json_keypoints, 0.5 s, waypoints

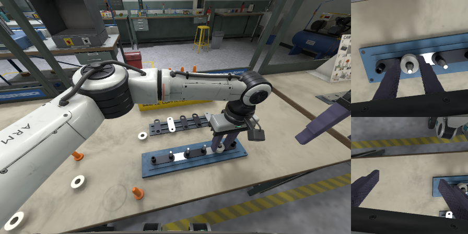R 315 -389 198, 0 0 -100, 0 100 0, 128. L 380 -170 42, 0 0 -100, -21 98 0, 38. Base. Camera 150 0 448, 69 0 -72, 0 -100 0
{"right": {"points": [315.0, -389.3, 318.3, 315.0, -463.3, 198.3, 315.0, -315.3, 198.4]}, "left": {"points": [380.0, -169.7, 162.0, 373.8, -141.6, 42.0, 385.9, -198.3, 42.1]}, "base": [0.0, 0.0, 0.000]}

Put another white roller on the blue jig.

{"right": {"points": [315.1, -389.5, 318.3, 315.1, -463.4, 198.2, 315.1, -315.4, 198.3]}, "left": {"points": [380.4, -169.5, 167.5, 372.4, -134.9, 47.4, 387.3, -205.2, 47.6]}}
